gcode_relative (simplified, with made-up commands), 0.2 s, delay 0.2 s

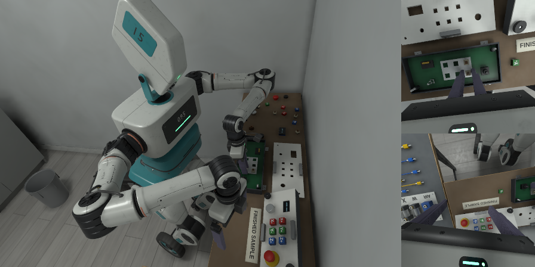R 466 -230 170, 0 0 -100, 0 100 0, 128. L 363 78 36, 13 4 -99, 31 -95 0, 22. Base. Camera 664 -516 868, -48 57 -67, 84 53 -16

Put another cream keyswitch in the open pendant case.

T2 G91 G1 X-1.2 Y24.8 Z22.5 A-1.1 B0.2 C7.0 S21.6
